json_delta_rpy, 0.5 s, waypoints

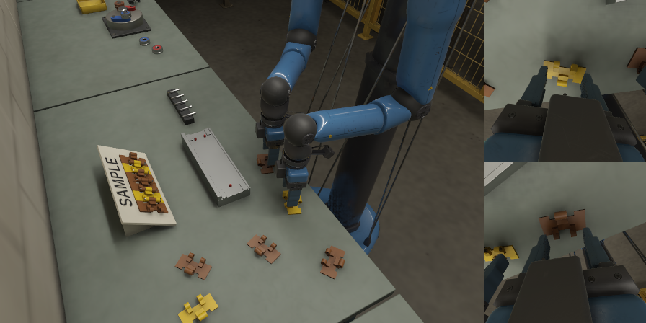R 311 62 44, 0 0 -100, -20 -98 0, 58. L 322 223 45, 0 0 -100, -27 -96 0, 58. Base. Camera 667 756 797, -25 -65 -71, -94 35 0

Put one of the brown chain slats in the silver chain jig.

{"right": {"position": {"x": 3.5, "y": 1.6, "z": -24.8}, "rotation": {"roll": 0.4, "pitch": 0.2, "yaw": -0.4}}, "left": {"position": {"x": 0.1, "y": 0.1, "z": -0.3}}}
